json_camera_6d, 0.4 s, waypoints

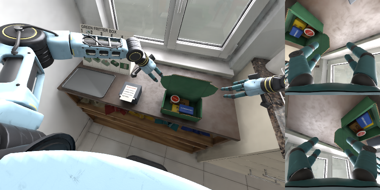R 441 -27 565, -22 7 97, -90 36 -24, 67, tips 18 -42 131, 19 42 131, -19 42 131, -19 -42 131. L 65 -121 629, 45 24 86, -52 -71 47, 67, tips 18 42 131, 19 -42 131, -19 -42 131, -19 42 131. Base. Head 17 56. Camera 1406, 0 -56 -83
{"right": {"position": [0.441, -0.027, 0.565], "rotation": [0.363, 0.932, 0.016, -0.904, 0.357, -0.235], "gripper": 0.067, "thumb": [0.018, -0.042, 0.131], "index": [0.019, 0.042, 0.131], "middle": [-0.019, 0.042, 0.131], "ring": [-0.019, -0.042, 0.131]}, "left": {"position": [0.065, -0.121, 0.629], "rotation": [-0.722, 0.663, 0.197, -0.522, -0.709, 0.474], "gripper": 0.067, "thumb": [0.018, 0.042, 0.131], "index": [0.019, -0.042, 0.131], "middle": [-0.019, -0.042, 0.131], "ring": [-0.019, 0.042, 0.131]}, "base": [0.000, 0.000, 0.000], "head": [0.299, 0.979]}

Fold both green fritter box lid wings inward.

{"right": {"position": [0.391, -0.036, 0.631], "rotation": [0.362, 0.932, 0.000, -0.904, 0.351, -0.244], "gripper": 0.068, "thumb": [0.018, -0.042, 0.131], "index": [0.019, 0.042, 0.131], "middle": [-0.019, 0.042, 0.131], "ring": [-0.019, -0.042, 0.131]}, "left": {"position": [0.133, -0.099, 0.674], "rotation": [-0.724, 0.665, 0.184, -0.521, -0.701, 0.486], "gripper": 0.068, "thumb": [0.018, 0.041, 0.131], "index": [0.019, -0.042, 0.131], "middle": [-0.019, -0.042, 0.131], "ring": [-0.019, 0.042, 0.131]}, "base": [0.000, 0.000, 0.000], "head": [0.298, 0.979]}
